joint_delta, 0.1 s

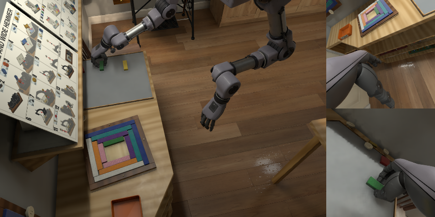R joints 10 8 64 -7 -39 26, 519 -378 824, 0 0 -100, 94 -35 0, 22, tips 15 28 125, 22 66 125, 5 64 126, -11 40 66, -27 38 59. L joints -32 9 126 6 -80 6, 224 299 915, -38 0 -92, -92 -1 38, 96, tips 15 12 123, 26 -105 124, 5 -106 125, -16 -106 122, -40 -102 103. Torso joints 705. Base. Camera 726 728 1881, -28 -50 -82, -86 52 -3

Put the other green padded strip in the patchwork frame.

R497501514503489498486t500501499i500501500m500499499r500500500l500500500 B500500500
